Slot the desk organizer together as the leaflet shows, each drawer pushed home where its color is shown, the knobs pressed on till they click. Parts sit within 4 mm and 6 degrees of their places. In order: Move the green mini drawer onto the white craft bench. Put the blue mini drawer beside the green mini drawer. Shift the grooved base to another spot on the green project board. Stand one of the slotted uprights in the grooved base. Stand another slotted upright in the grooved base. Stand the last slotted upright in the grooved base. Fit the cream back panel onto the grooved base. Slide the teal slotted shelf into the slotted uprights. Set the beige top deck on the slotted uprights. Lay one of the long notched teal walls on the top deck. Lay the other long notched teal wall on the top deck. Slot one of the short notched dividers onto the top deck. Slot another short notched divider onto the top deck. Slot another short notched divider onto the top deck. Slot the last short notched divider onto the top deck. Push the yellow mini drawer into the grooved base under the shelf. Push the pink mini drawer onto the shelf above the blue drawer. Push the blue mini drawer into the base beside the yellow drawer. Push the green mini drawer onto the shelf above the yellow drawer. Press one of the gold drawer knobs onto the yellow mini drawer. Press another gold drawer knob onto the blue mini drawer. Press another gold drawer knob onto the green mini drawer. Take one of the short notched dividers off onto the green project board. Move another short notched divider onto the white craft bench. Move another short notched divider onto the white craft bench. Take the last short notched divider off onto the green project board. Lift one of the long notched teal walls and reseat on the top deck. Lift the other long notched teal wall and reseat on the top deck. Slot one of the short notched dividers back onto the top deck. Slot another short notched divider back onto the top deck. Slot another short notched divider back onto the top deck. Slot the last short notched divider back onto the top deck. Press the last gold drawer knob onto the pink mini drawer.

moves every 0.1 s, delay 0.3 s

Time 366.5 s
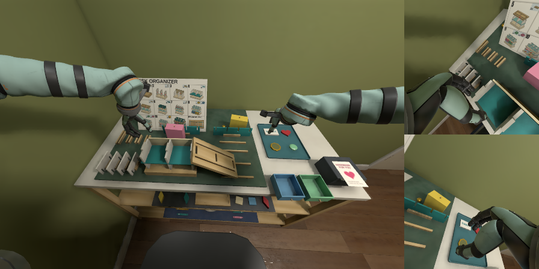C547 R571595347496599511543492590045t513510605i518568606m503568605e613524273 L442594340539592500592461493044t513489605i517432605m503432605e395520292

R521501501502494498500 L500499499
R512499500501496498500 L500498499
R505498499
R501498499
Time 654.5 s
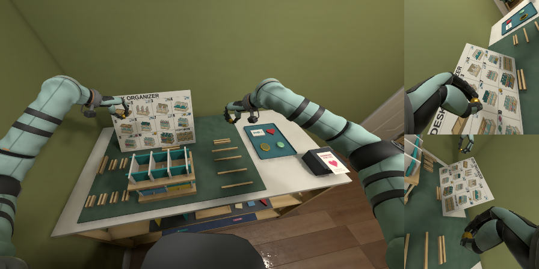C547 R530595359500599513424491564012t513525604i518549605m503549605e600567290 L417591365499599513438510422010t513473604i517451605m503448605e379576278

R503501489502498499500 L526499493502507500500t501485495i500508497m500508497
R502500492i499490496 L518499495502505500500t500487495i499507497m500507497
R501499495 L511499496501503500500t500487496i499506498
L505498497
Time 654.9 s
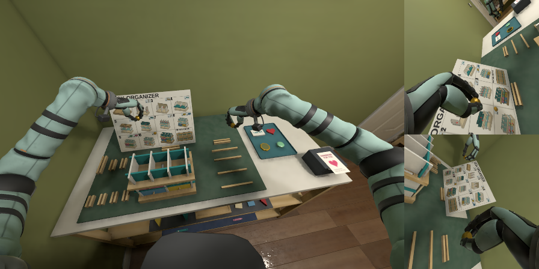C547 R531596353500599517422489562012t513525604i518550606m503550605e604568286 L432591362501599516428512432011t513473604i518452605m504448605e383579280

L502498499
hold
hold
hold
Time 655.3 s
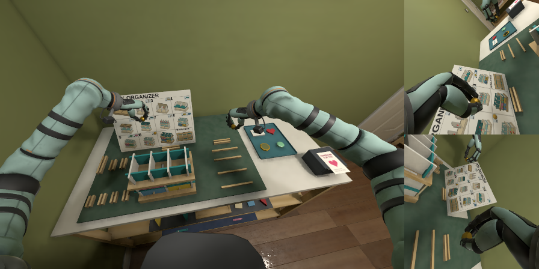C547 R531597352500599517422490561012t513525604i518549605m503550605e605568285 L437591361501598518425513435011t513473604i517451605m503448605e384580281

hold
R500499499501500500500
L499499499
R500498499
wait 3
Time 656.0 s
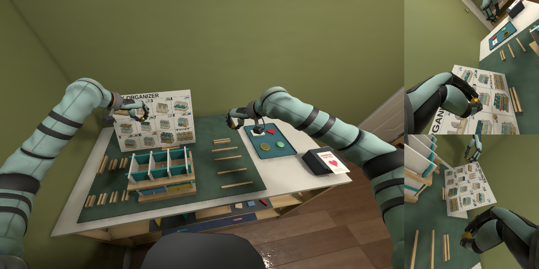C547 R531597352500598518422489561012t513525604i518549605m503550605e605569285 L436591361501598517425513435011t513473604i517451605m503448605e384580282

B497499502
B488497507
B475493514
R501496493 B463489521
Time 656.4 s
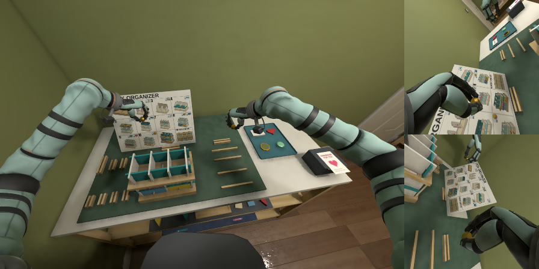C547 R531597352500598518422489561012t513525604i518549605m503550605e605569285 L436591361501598517425513435011t513473604i517451605m503448605e384580281

B453486527
B446484531
B443483533
B443482533
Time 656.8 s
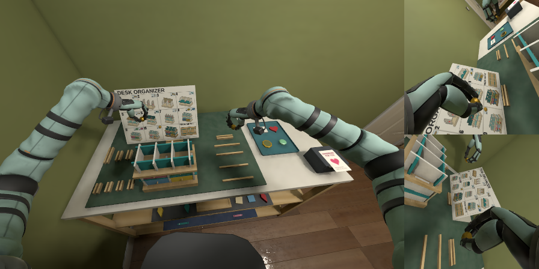C547 R531597350501598518422490561012t513525604i518549605m503550605e606568284 L437592359502599517425513435011t513473604i517451605m503448605e384580282

B445483532
B450485528
B459488523
B471492517
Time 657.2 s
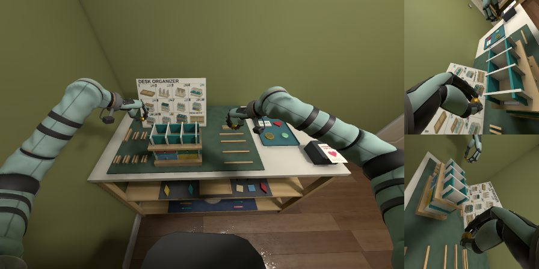C546 R531596352501598518422489561012t513525604i518549605m503550605e606569288 L436591361502598518425513435011t513473604i517451605m503448605e384580287

L500500502 B484496510
hold
hold
hold
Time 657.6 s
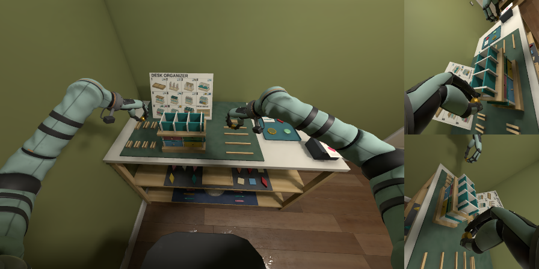C546 R531596353500598518422489561012t513525604i518549605m503550605e605569289 L436591362501598518425513435011t513473604i517451605m503448605e384581286

hold
hold
hold
hold
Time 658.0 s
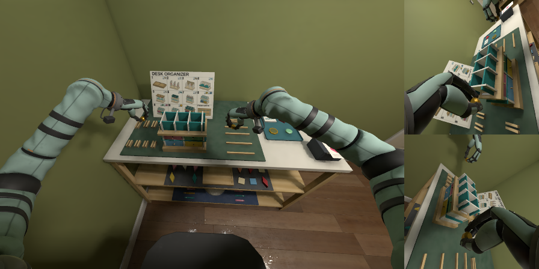C547 R531597352500599517422490561012t513525604i518549605m503550605e605569284 L437592361501599517425512435011t513473604i517451605m503448605e384580280

hold
hold
hold
R499499498501500500500 L501499497501500501500
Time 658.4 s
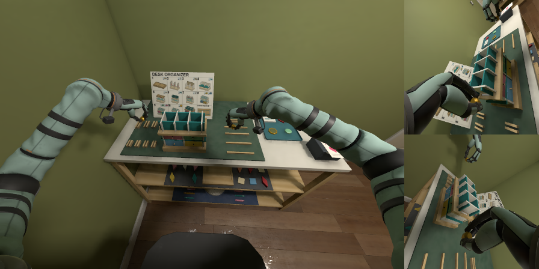C546 R531596352500598518422489561012t513525604i518549605m503550605e605569286 L436591361501598518425513435011t513473604i517451605m503448605e384580282

R497500497503499499500 L501501496503501501500
R494503496505498498500 L501504496505502502500
R491505496507498497500 L501506495507503503500
R489507495509498496500 L501509494509504504500
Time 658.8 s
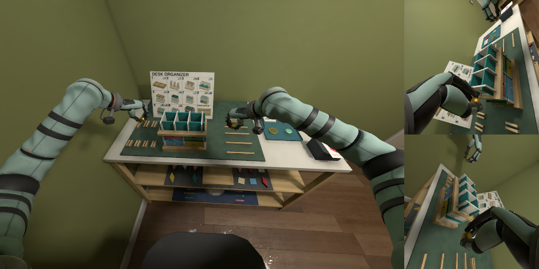C547 R530597352501598519421489561012t513525604i518549605m503550605e605569285 L437592361501598518425513435011t513473604i517451605m503448605e384580281

R487509494510497496500 L501511493510504505500
R486510494511496495500 L502512492511505505500
R485511494512496495500 L502513492512505505500
R485511495512496495500 L501514492513505505500
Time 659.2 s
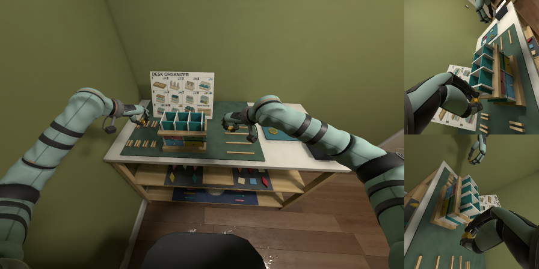C547 R526600351505595530419487557012t513525604i518549605m503550605e604572285 L437596359497595530421516441011t513473604i517451605m503448605e383585277

R485511495512496495500 L501514492513505505500
R485511494512496495500 L501514492512505506500
R485511494512496495500t500513496i500491497m500495497 L501514493512505506500
R485511495512497495500 L502513493512505505500e507519480
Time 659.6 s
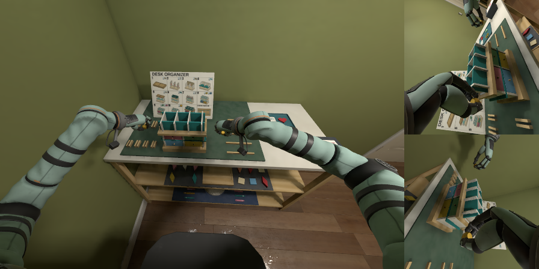C547 R520605350510588546414484549012t513525604i518549605m503550605e600579285 L437602357494588548416521450011t513473604i517451605m503448605e383593270

R485511495512497495500 L501513492512505505500e507518480
R486512495512496495500 L501514492512505506500
R486512495513496495500 L502514493512505505500t499488496i500505498
R486511495513496495500 L502513494512505505500
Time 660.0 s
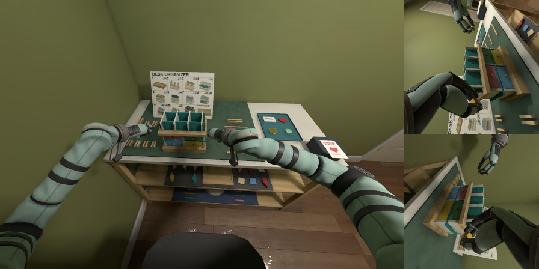C547 R513610349514577562411483541012t513525604i518548605m503550605e596587284 L437608354491577564411522461010t513473604i517452605m503448605e385601261

R485510495512496495500 L502513493512505505500
R484511495512496495500 L502514493512505506500
R485512496512496495500 L503515494512505506500
R487513496512496496500 L505516496512505505500t500487495m501508496
